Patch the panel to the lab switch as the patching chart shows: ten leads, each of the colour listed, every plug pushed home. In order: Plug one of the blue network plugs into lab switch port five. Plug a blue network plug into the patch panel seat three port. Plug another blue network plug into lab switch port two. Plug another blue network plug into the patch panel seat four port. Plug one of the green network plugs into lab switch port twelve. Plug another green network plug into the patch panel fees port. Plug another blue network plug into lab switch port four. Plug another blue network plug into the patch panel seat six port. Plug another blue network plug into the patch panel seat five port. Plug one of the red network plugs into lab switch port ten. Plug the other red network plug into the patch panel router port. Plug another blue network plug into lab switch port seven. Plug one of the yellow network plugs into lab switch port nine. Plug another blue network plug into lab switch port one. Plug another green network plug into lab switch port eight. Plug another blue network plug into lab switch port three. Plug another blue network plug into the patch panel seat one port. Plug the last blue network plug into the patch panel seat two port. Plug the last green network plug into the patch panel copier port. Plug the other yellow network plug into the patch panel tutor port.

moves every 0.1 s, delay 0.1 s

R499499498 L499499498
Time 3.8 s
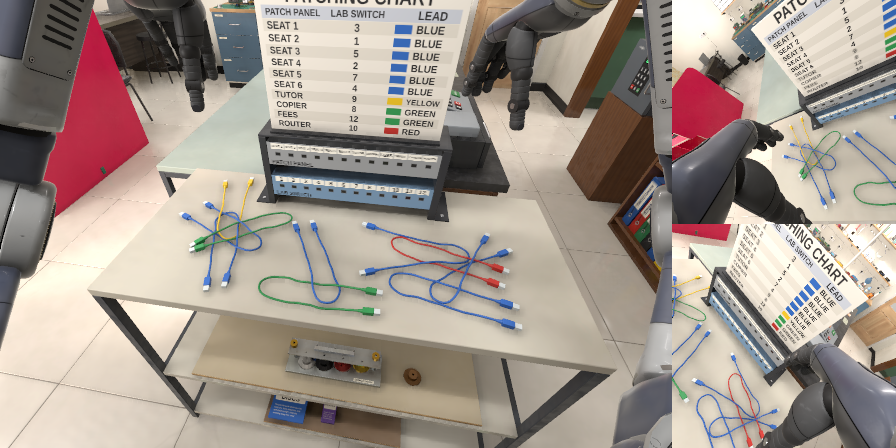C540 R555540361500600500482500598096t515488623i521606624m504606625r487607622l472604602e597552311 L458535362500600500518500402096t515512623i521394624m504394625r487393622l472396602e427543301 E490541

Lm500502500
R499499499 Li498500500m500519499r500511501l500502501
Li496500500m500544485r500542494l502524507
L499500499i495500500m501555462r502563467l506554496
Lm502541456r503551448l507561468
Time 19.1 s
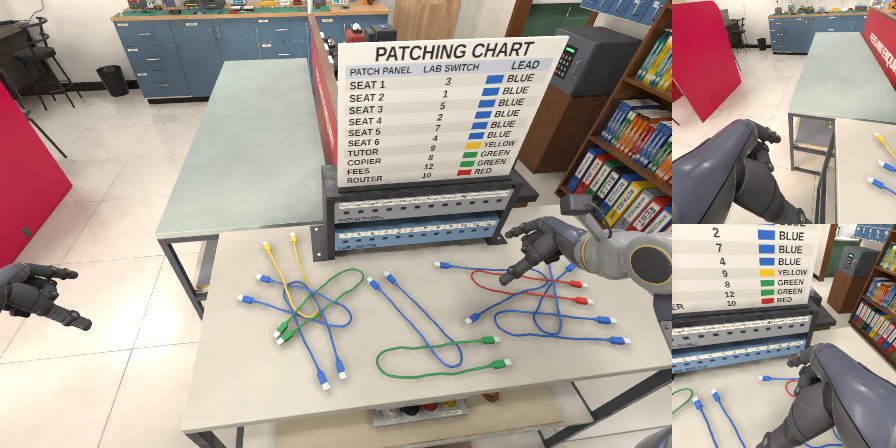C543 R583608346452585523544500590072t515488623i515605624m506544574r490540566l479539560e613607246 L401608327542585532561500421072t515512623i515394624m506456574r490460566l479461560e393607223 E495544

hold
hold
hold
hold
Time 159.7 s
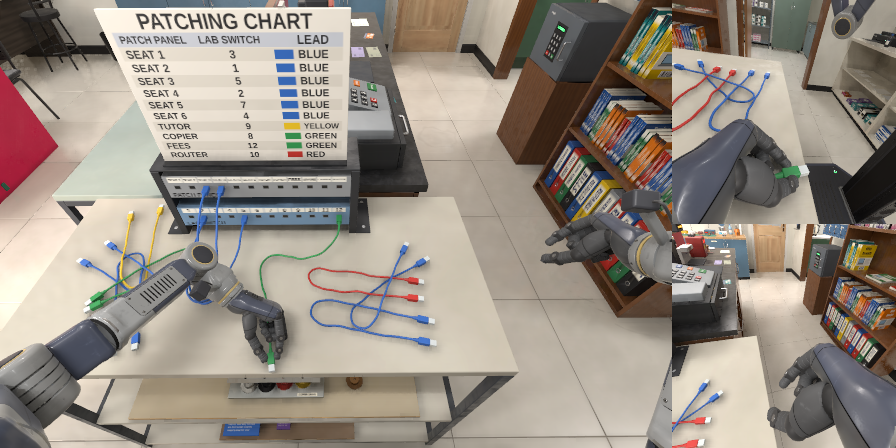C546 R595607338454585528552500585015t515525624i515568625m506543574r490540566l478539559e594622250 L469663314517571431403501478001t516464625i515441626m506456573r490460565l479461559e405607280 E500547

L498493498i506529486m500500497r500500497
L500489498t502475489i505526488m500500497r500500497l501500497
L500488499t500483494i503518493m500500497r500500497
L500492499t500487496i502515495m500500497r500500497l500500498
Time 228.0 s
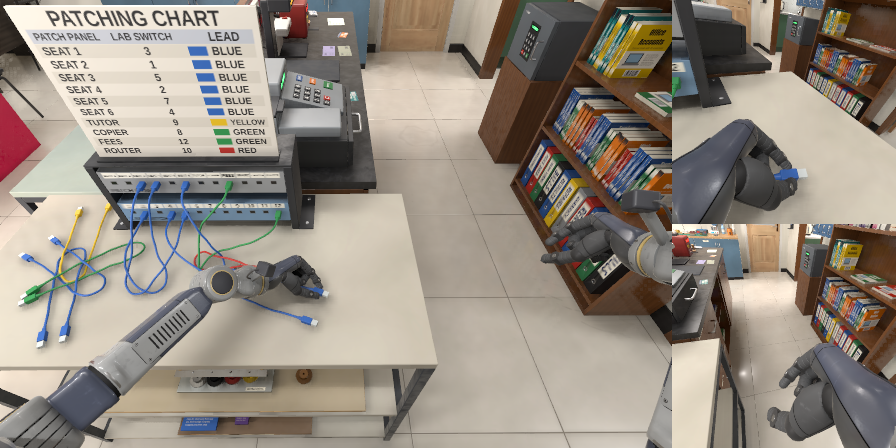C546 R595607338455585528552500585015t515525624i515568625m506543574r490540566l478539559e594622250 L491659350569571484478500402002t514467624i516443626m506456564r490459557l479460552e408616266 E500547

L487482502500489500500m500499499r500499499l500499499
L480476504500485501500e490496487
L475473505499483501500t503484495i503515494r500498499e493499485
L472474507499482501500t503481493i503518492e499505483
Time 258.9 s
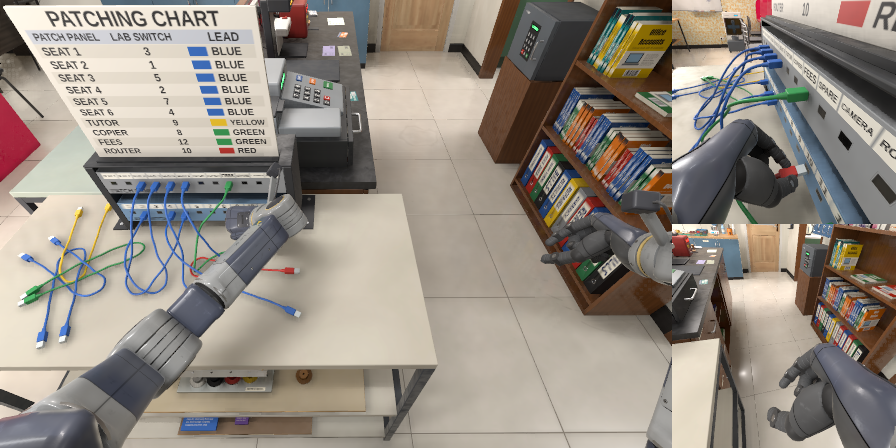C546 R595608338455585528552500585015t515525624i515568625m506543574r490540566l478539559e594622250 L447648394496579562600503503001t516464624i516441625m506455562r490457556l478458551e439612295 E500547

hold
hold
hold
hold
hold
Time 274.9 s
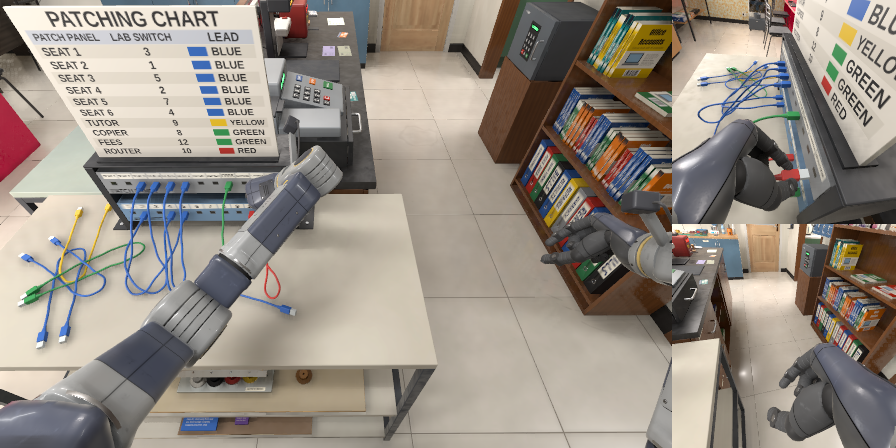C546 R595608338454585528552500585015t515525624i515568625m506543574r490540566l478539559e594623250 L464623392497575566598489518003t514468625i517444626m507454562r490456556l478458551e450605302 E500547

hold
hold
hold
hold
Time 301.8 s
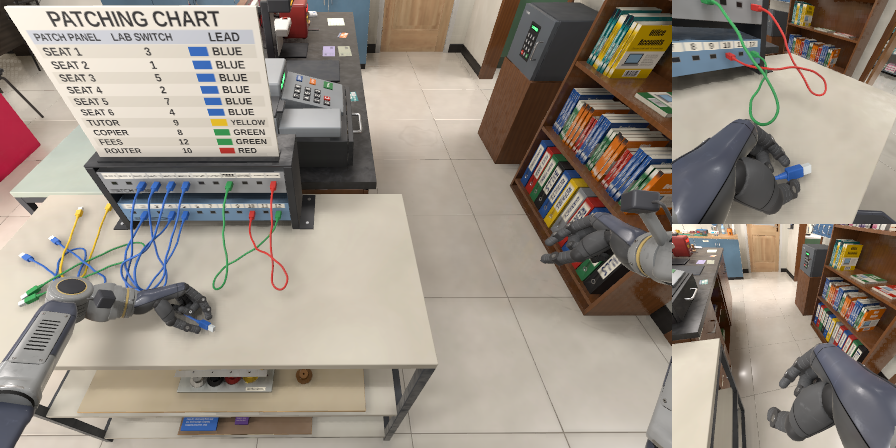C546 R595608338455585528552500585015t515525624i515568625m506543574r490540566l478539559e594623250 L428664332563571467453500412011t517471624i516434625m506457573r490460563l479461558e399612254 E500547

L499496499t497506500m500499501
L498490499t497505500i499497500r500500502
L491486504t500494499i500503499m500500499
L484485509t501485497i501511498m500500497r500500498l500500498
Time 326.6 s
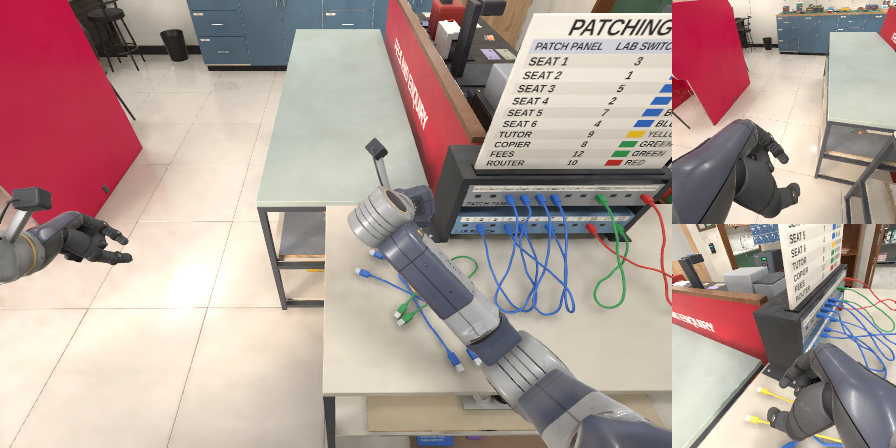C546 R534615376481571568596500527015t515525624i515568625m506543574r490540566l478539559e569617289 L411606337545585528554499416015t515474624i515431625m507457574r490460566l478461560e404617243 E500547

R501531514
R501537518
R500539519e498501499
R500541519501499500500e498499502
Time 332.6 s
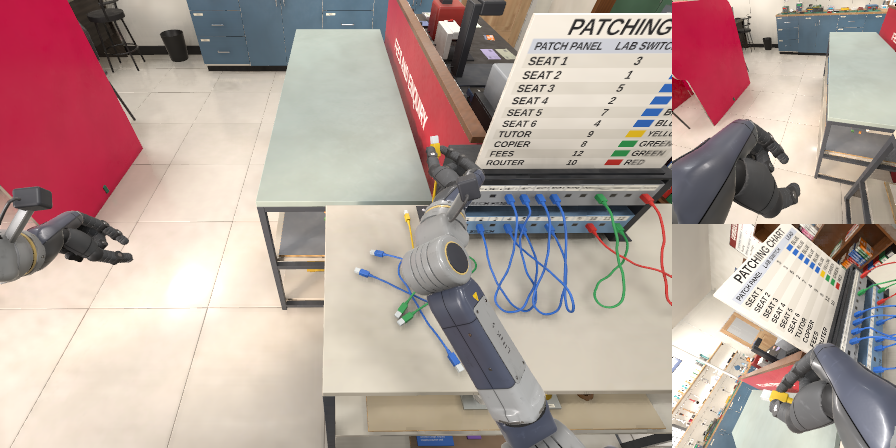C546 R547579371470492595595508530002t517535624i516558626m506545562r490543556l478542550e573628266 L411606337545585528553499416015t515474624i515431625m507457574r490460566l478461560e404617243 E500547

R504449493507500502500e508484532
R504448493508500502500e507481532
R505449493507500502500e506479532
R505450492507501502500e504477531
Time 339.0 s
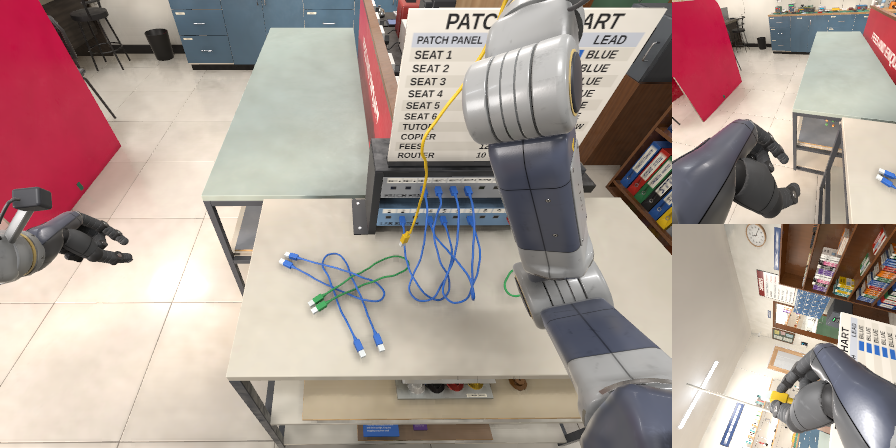C546 R552502363475455586595506531002t516535624i516558626m507545562r490543556l478542550e576591308 L411606337545585528554499416015t515474624i515431625m507457574r490460566l478461560e404617243 E500547

hold
hold
hold
hold
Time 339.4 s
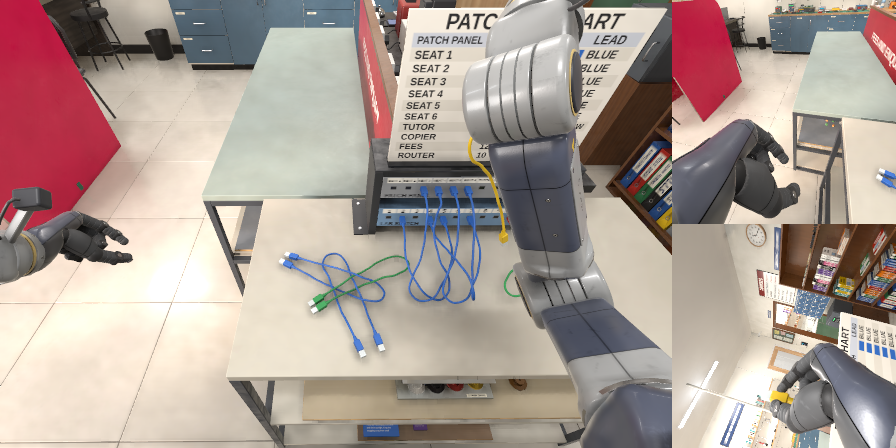C546 R552502363475455586595506531002t516535624i516559625m507545562r490543556l478542550e576591308 L411606337545585528553499416015t515474624i515431625m507457574r490460566l478461560e404617243 E500547

hold
hold
hold
hold
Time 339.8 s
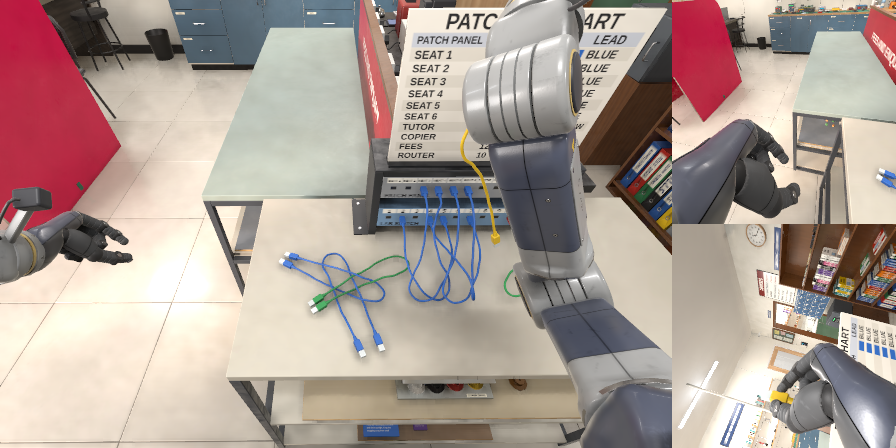C546 R552502363475455586595506531002t516535624i516559625m507545562r490543556l478542550e576591308 L411606337545585528554499416015t515474624i515431625m507457574r490460566l478461560e404617243 E500547

hold
hold
hold
hold
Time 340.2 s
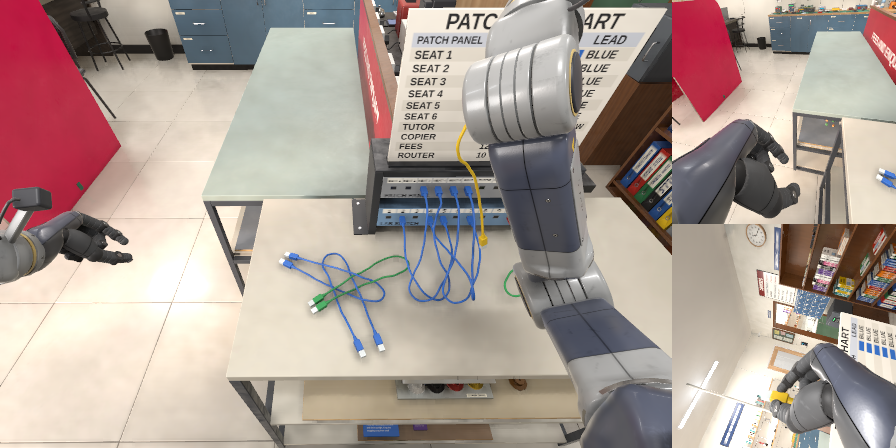C546 R552502363475455586595506531002t516535624i516559625m507545562r490543556l478542550e576591308 L411606337545585528553499416015t515474624i515431625m507457574r490460566l478461560e404617243 E500547

hold
hold
hold
hold
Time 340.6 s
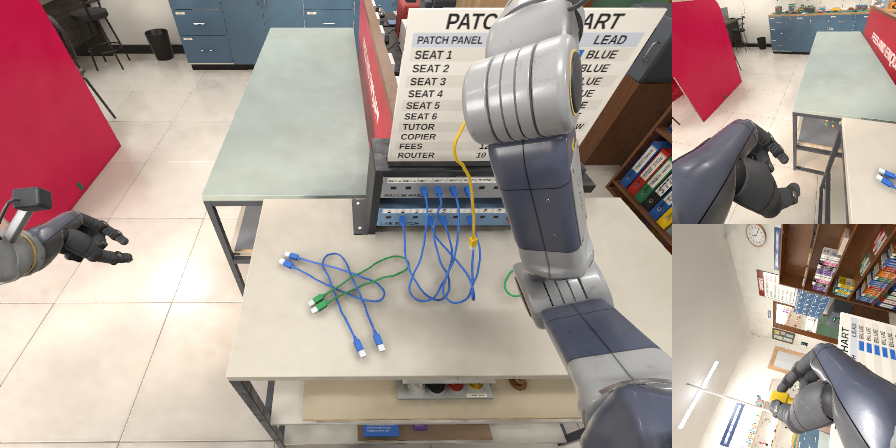C546 R552502363475455586595506531002t516535624i516559625m507545562r490543556l478542550e576591308 L411606337545585528553499416015t515474624i515431625m507457574r490460566l478461560e404617243 E500547

R508499495
R516499490500501500500
R528499483500502499500
R538499478499503499500e521505489
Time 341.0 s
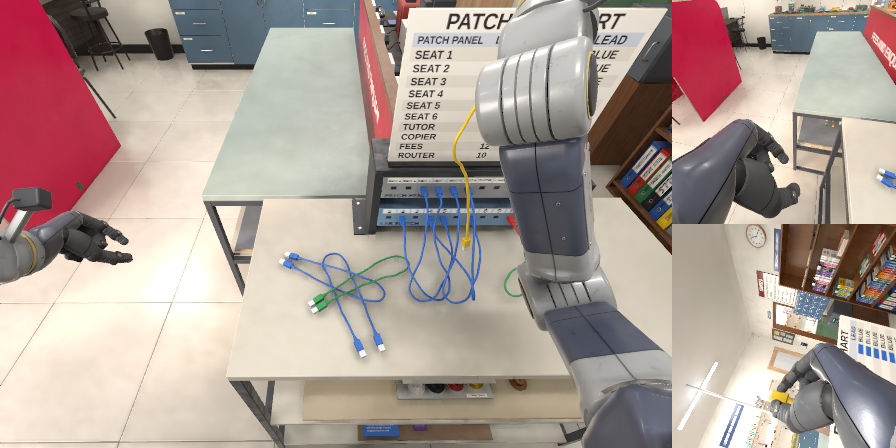C546 R555502361475455586595506531002t516535624i516558625m507545562r490543556l478542550e578591307 L411606337545585528553499416015t515474624i515431625m507457574r490460566l478461560e404617243 E500547

R546499475499504499500e527505485
R549499474499504498500e528506482
R547499474499504498500e525507481
R545500474499504499500e524507480
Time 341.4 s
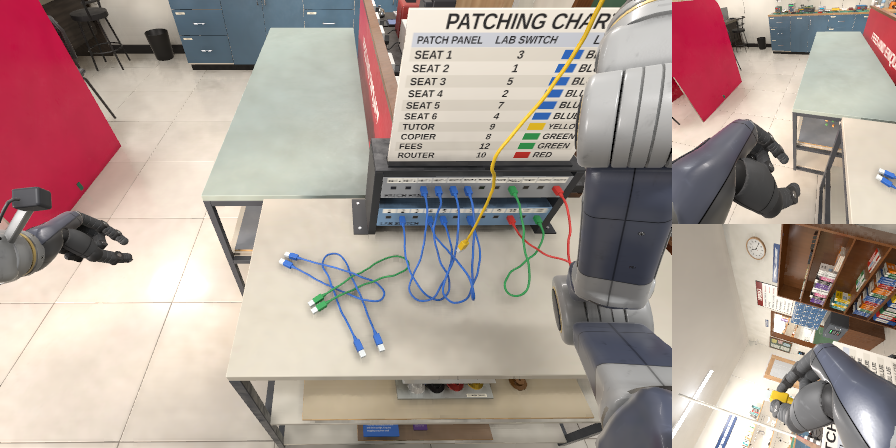C546 R571502353478457588596505526002t516535624i516558625m507545562r490543556l478542550e589594301 L411606337545585528553499415015t515474624i515431625m507457574r490460566l478461560e404617243 E500547

R546500473499504499500e524507477
R548500472499504499500e523508475
R547499472500504499500e521507474
R547499472500504499500e520507474
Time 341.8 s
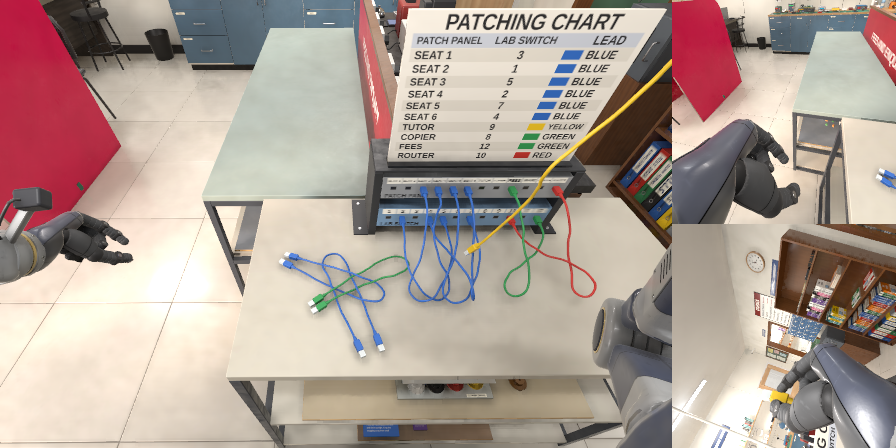C546 R594503341483459590598503520002t516535624i516558625m507545562r490543556l478542550e599597291 L411606337545585528553499415015t515474624i515431625m507457574r490460566l478461560e404617243 E500547

R546499472499504498500e518506474
R546499473499504498500e516505474
R545498473499504499500
R543500474499504499500
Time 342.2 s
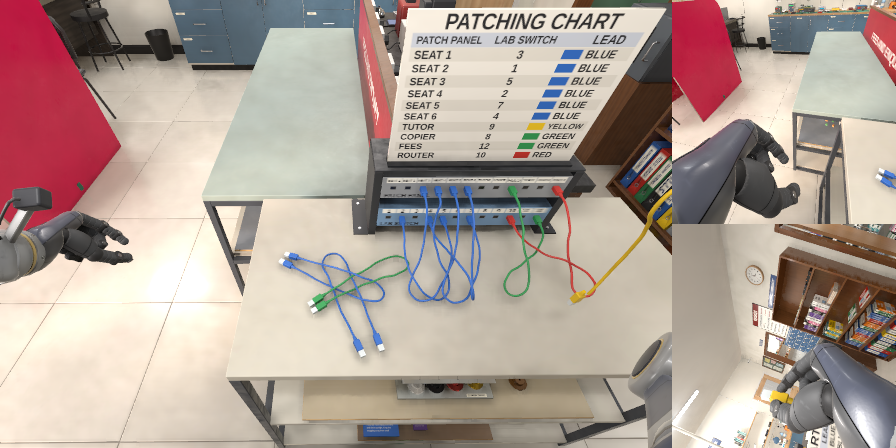C546 R615502329487460591599500514002t516535624i516558625m507545562r490543556l478542550e607599280 L411606337545585528553499415015t515474624i515431625m507457574r490460566l478461560e403617243 E500547

R535507481498503498500
R524518489496503498500
R510531497493503499500e490522482
R498541504491502499500e482528483
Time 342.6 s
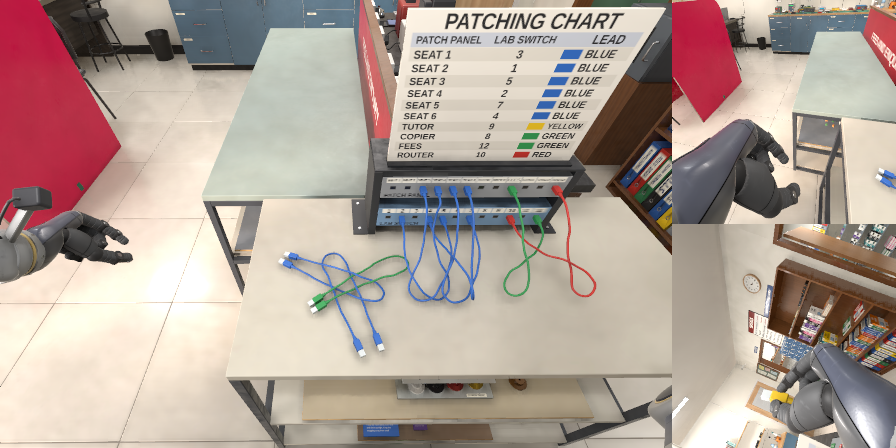C546 R630506322491464593600498509002t516535624i516558625m507545562r490543556l478542550e609603271 L411606337545585528553499415015t515474624i515431625m507457574r490460566l478461560e403617243 E500547

R492546509490502498500e475531485
R490547511490502498500
R490548511490502499500
R491548512490501499500
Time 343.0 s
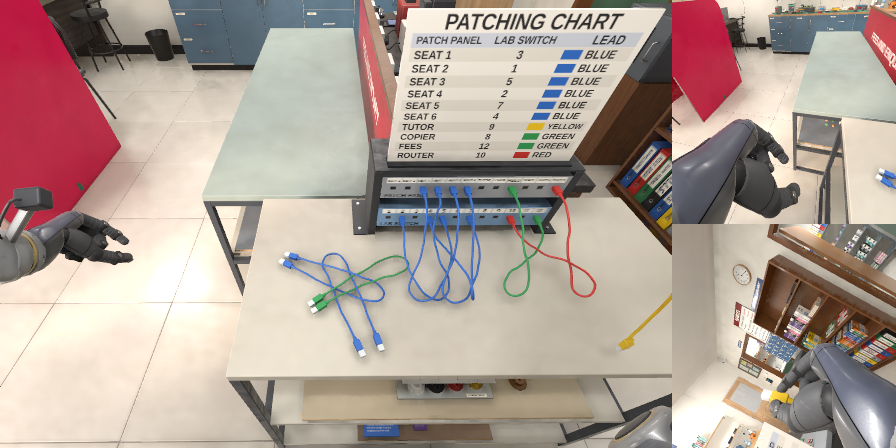C546 R629526325493478597600497506002t516535624i516558625m507545562r490543556l478542550e599616264 L411606337545585528554499416015t515474624i515431625m507457574r490460566l478461560e403617243 E500547

R491547513490501499500
R491544513490501499500
R493527508493501499500
R498509502
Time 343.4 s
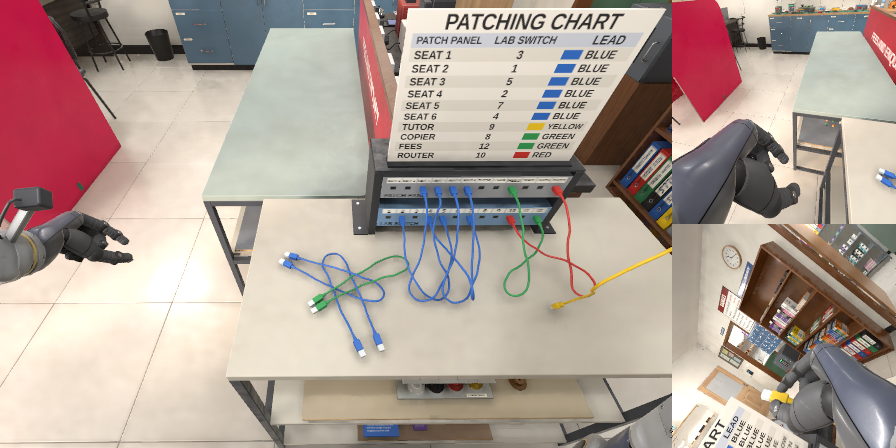C546 R625548331495493600600496505002t516535624i516558625m507545562r490543556l478542550e584627258 L411606337545585528554499416015t515474624i515431625m507457574r490460566l478461560e403617243 E500547

hold
hold
hold
R495519504496500500500
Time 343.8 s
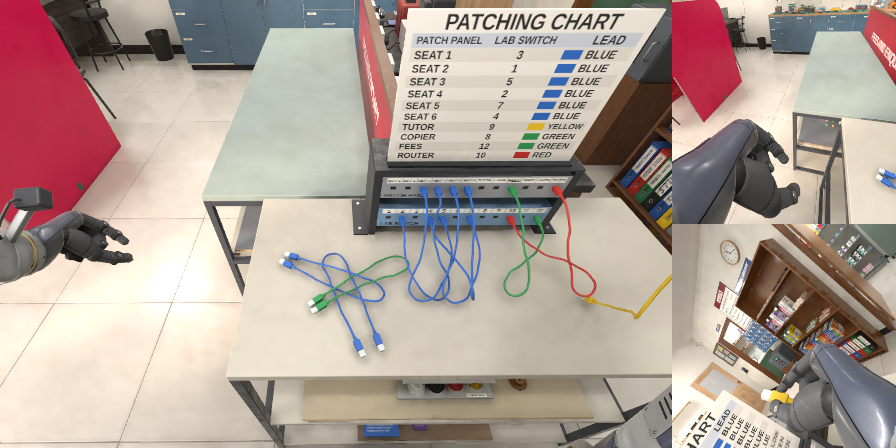C546 R624550332496495600600496504002t516535624i516558625m507545562r490543556l478542550e582627258 L411606337545585528553499416015t515474624i515431625m507457574r490460566l478461560e404617243 E500547

R490539511491501499500e474512485
R486545518488502498500
R485542522487502499500
R482541525486502499500
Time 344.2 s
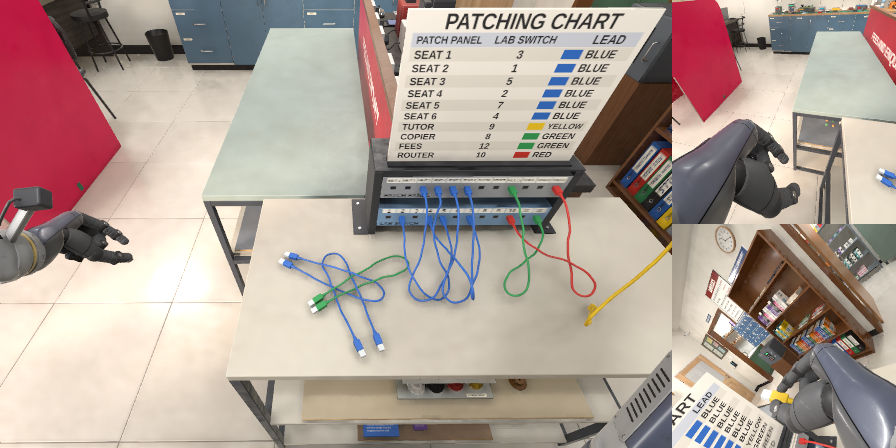C546 R620564337497507600600495503002t516535624i516558625m507545562r490543556l478542550e574631253 L411606337545585528554499416015t515474624i515431625m507457574r490460566l478461560e403617243 E500547

R481540526486502499500
R481539527486502499500
R481538528486502499500
R481538528486502499500
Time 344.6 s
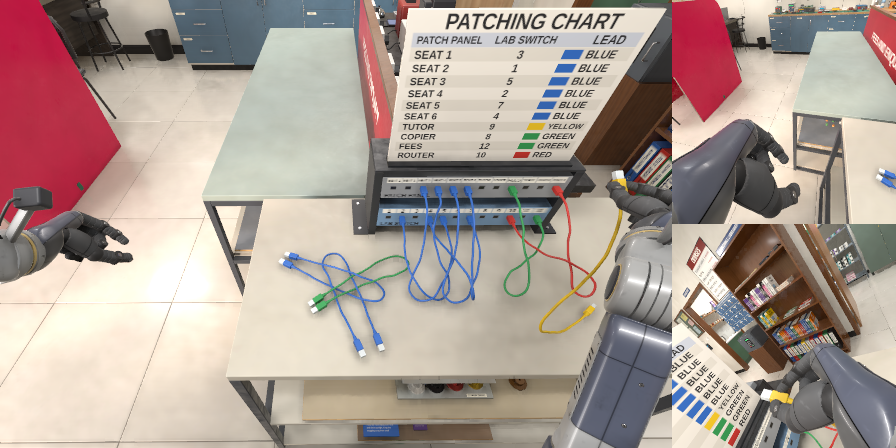C546 R612583348501528596600493501002t516535624i516558625m507545562r490543556l478542550e569632253 L411606337545585528554499416015t515474624i515431625m507457574r490460566l478461560e404617243 E500547

R482539528486502499500
R482539528485503500500e508496515
R482539528485502500500e510494518
R483538527486502500500t501514495i503484494m500500501e508494520
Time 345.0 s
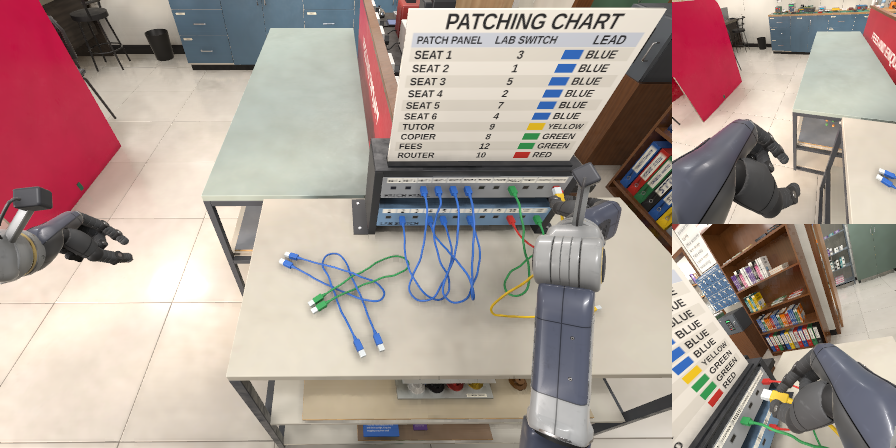C546 R604601361504548588600492499002t516535624i516558625m507545562r490543556l478542550e570631258 L411606337545585528554499416015t515474624i515431625m507457574r490460566l478461560e404617243 E500547

R483537526487502500500t501513496i502486495e506493522
R486536523488501500500t501516495i503483494e504494519
R491536519490501500500t501515495i502485494e503495515
R496536515492501500500
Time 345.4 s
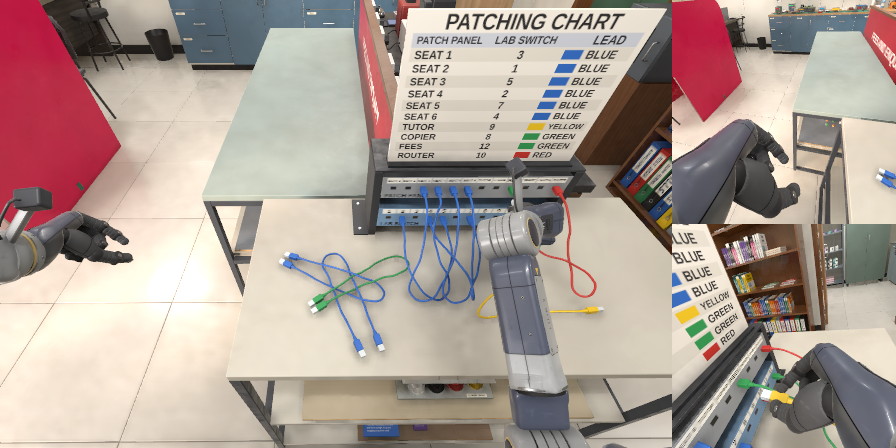C546 R597618372507564576600491498002t516535624i516558625m507545563r490543556l478542550e572628266 L411606337545585528554499416015t515474624i515431625m507457574r490460566l478461560e404617243 E500547

R500534512494500500500t501513496i502486495
R506531510495500500500t501516495i503483494
R512528509496500500500t502519493i504481492
R518523511t502522492i504478491
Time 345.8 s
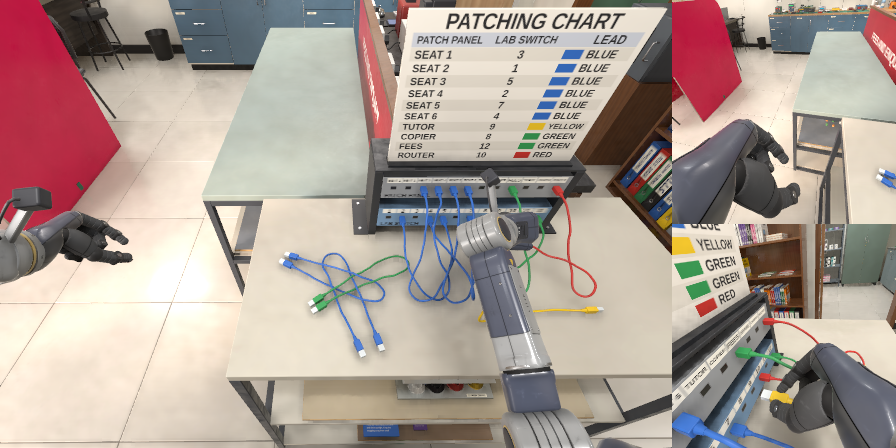C546 R597634378508572569600491498002t516535624i516558625m507545563r490543556l478542550e573627270 L411606337545585528554499416015t515474624i515431625m507457574r490460566l478461560e404617243 E500547

R522520514t502525490i504475489
R518518516t501522491i501478490
R512517517t502525490i503475489
R505513513t503527488i504473487
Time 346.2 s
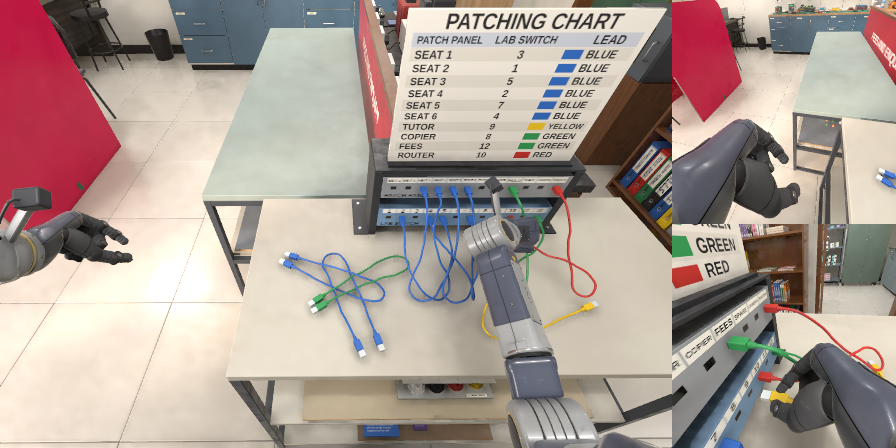C546 R604644385508573568600491498001t516535624i517558626m507545563r490543556l478542550e575625273 L411606337545585528554499416015t515474624i515431625m507457574r490460566l478461560e404617243 E500547

R502508508t502520493i500479491m500500499
R501503503t503517494i501482493
Rt503513496i502486495
Rt503514496
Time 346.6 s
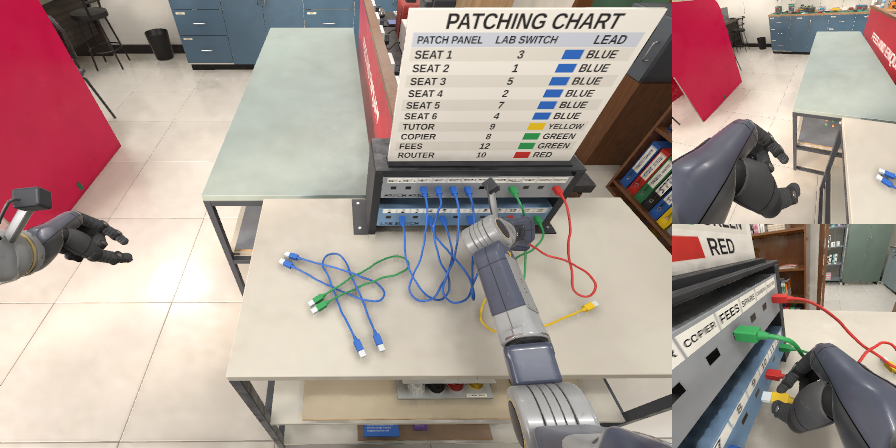C546 R606648389508573568600491498001t514535624i516558626m507545562r490543556l478542550e575623277 L411606337545585528554499416015t515474624i515431625m507457574r490460566l478461560e404617243 E500547

hold
Ri502485495
hold
R500500500
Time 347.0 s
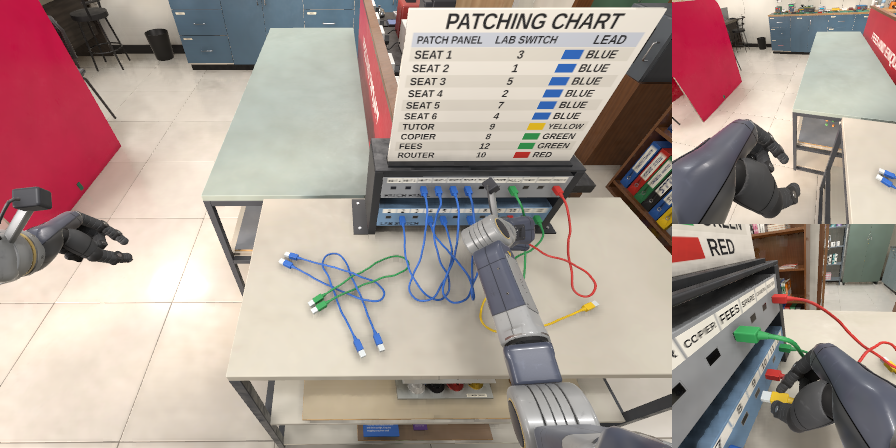C546 R606648389508573568600491498002t514535625i516558626m507545562r490543556l478542550e575623277 L411606337545585528554499416015t515474624i515431625m507457574r490460566l478461560e404617243 E500547

R499500500
hold
hold
hold
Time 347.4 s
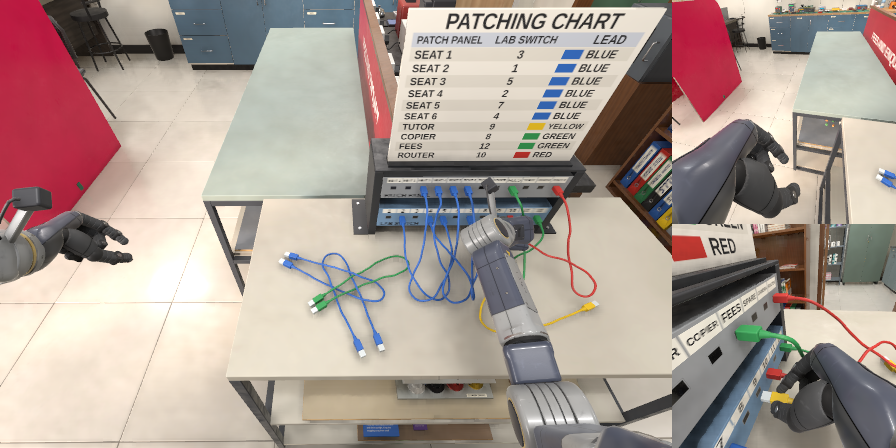C546 R605648389508573568600491498002t514534625i516558626m507545562r490543556l478542550e575623277 L411606337545585528553499416015t515474624i515431625m507457574r490460566l478461560e404617243 E500547

R503497500497503506500
R504496501494505510500
R502496502495504508500t502517495i503483494m500500501
R501498502t502515495i503485495
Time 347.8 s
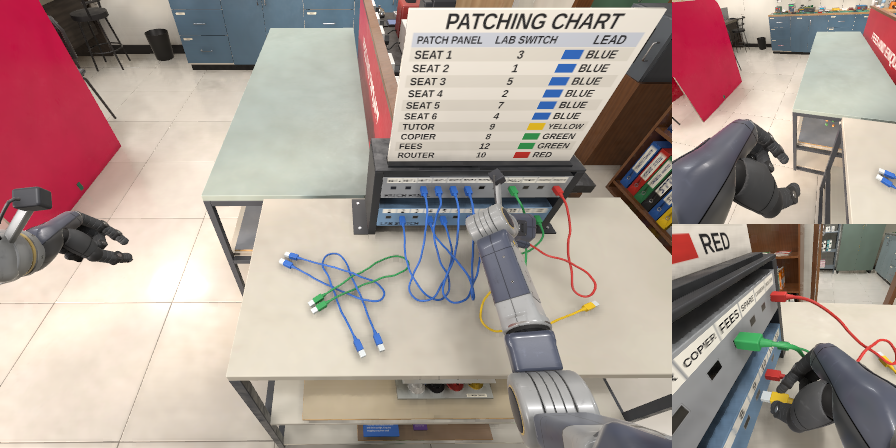C546 R606647390504577564600499494002t514534625i516558626m507545562r490543556l478542550e576621280 L411606337545585528554499416015t515474624i515431625m507457574r490460566l478461560e404617243 E500547

R501499501t502516495
Ri502484494
R500499500
hold
